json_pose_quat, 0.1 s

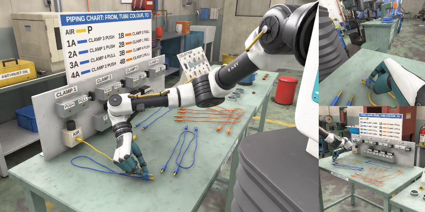R 293 -381 32, -51 39 -77, 61 79 1, 0, tips 14 35 125, 16 55 126, 7 44 64, -10 43 57, -22 42 51. Base. Camera 430 251 528, -27 -88 -38, -96 29 1
{"arm": {"position": [0.293, -0.381, 0.032], "rotation": [0.323, -0.300, -0.890, -0.113], "gripper": 0.000, "thumb": [0.014, 0.035, 0.125], "index": [0.016, 0.055, 0.126], "middle": [0.007, 0.044, 0.064], "ring": [-0.010, 0.043, 0.057], "little": [-0.022, 0.042, 0.051]}, "base": [0.000, 0.000, 0.000]}

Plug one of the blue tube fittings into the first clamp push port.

{"arm": {"position": [0.291, -0.382, 0.032], "rotation": [0.324, -0.297, -0.891, -0.112], "thumb": [0.016, 0.044, 0.122], "index": [0.017, 0.046, 0.122], "ring": [-0.011, 0.043, 0.056]}}
